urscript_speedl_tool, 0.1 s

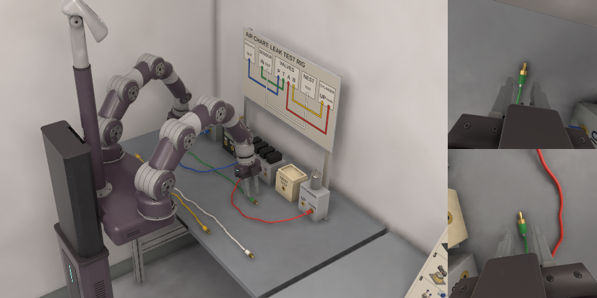R 111 1393 1817, 16 97 -21, -80 0 -60, 32. L -203 1391 2247, -15 97 21, 81 -1 59, 32. Base. Camera 1438, 0 55 83, 100 0 0

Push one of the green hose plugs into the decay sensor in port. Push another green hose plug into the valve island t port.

speedl(in_tool([-0.026, -0.001, 0.082, -0.03, 0.01, 0.03]), a=5) # right
rq_move(169) # right
speedl(in_tool([-0.024, 0.002, 0.078, -0.01, -0.03, -0.03]), a=5) # left
rq_move(168) # left
set_base([0.000, 0.000, 0.00])
